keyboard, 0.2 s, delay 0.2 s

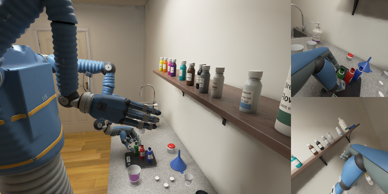R -16 266 671, 72 40 56, 64 -9 -76, 154, tips 26 -17 196, 37 167 199, 7 168 200, -22 168 194. L -71 693 1021, 59 69 -42, -59 0 -81, 35, tips 26 -33 198, 26 -118 200, 11 -70 114, -18 -65 104. Camera 781, 0 29 96, 100 0 0

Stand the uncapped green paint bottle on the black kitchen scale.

L> a8 r15 w6 x1
